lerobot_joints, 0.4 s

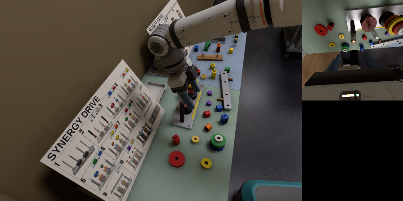R joints 22 43 72 -2 91 -5, 571 -220 183, -42 13 -90, -29 -96 0, 72. Torso joints 471. Camera 621 206 638, 15 -66 -73, -99 -9 -12
{"j1.pos": 22.4, "j2.pos": 43.4, "j3.pos": 71.6, "j4.pos": -2.2, "j5.pos": 90.8, "j6.pos": -5.0, "grip.pos": 66, "t1.pos": 471.2}

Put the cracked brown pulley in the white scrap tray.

{"j1.pos": 27.8, "j2.pos": 53.1, "j3.pos": 55.6, "j4.pos": -4.8, "j5.pos": 96.6, "j6.pos": -10.3, "grip.pos": 66, "t1.pos": 471.2}
